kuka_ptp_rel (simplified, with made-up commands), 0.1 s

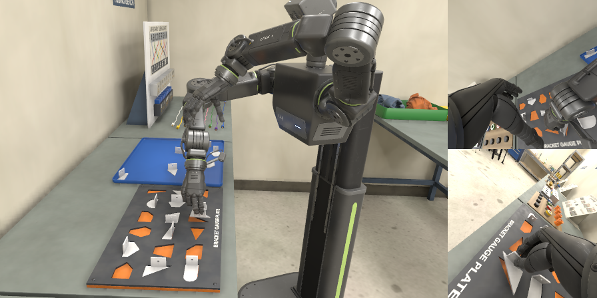R joints 83 8 -105 85 77 -40 16, 474 128 54, -6 -3 -100, 38 92 -6, 0, tips 13 34 105, 20 45 105, 6 44 106, -8 35 47, -18 35 43. L joints 142 40 -121 125 87 -66 83, 459 118 324, 0 0 -100, -100 0 0, 81, tips 13 10 103, 18 -89 104, 3 -90 105, -11 -90 102, -24 -88 86. Torso joints 761. Base. Camera 705 960 571, -32 -88 -35, -94 33 4

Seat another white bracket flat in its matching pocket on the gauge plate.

R: PTP_REL {A1 0.01, A2 0.22, A3 0.00, A4 0.13, A5 0.04, A6 0.02, A7 -0.12}
